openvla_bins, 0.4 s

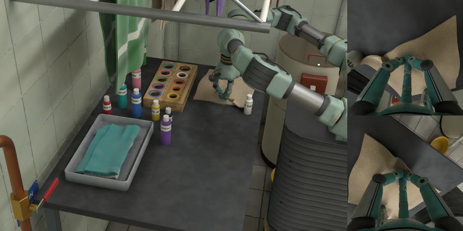R 239 -173 2015, -4 82 57, 97 17 -17, 1, tips 0 -13 147, 0 1 146, -12 0 147. L 196 -78 1871, -3 81 59, -97 -17 18, 2, tips 0 8 149, 1 -4 148, -14 0 151. Base. Camera 1027, 3 -82 -57

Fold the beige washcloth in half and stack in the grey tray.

128 128 128 128 128 128 76 128 150 113 102 112 100 155 112 102 128 128 128 128 128 128 82 128 107 111 102 143 99 156 144 98 128 128 128
